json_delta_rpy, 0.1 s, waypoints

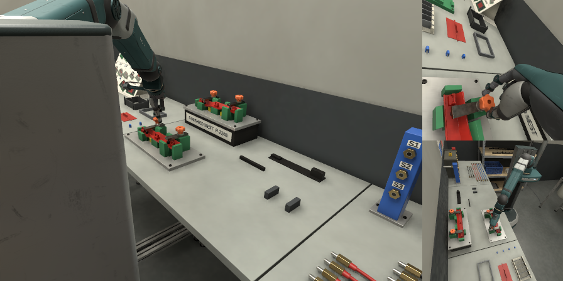R 651 -463 77, 0 0 -100, 78 -63 0, 6, tips 1 31 124, 29 60 126, 7 45 71. Base. Camera -302 -76 445, 75 -51 -42, -55 -83 3

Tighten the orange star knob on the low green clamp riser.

{"arm": {"position": {"x": -0.4, "y": -0.4, "z": -0.7}, "rotation": {"roll": -0.2, "pitch": -0.4, "yaw": -0.3}, "grip": 0.20, "thumb": {"thumb_x": 8.5, "thumb_y": -9.8, "thumb_z": 0.0}, "index": {"index_x": -7.9, "index_y": 8.8, "index_z": 0.0}, "middle": {"middle_x": 0.0, "middle_y": 0.0, "middle_z": -0.7}}}
